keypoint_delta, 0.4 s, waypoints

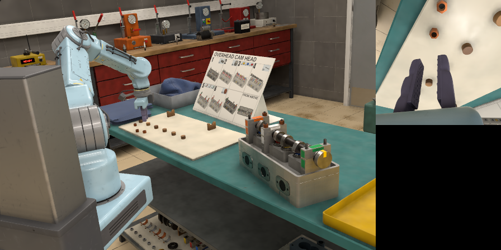R -215 456 1520, 1 100 0, 7 0 100, 20. Base. Camera 535, -3 32 95, 100 9 0

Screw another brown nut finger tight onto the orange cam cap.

R490537507506499501492499501 B500500500
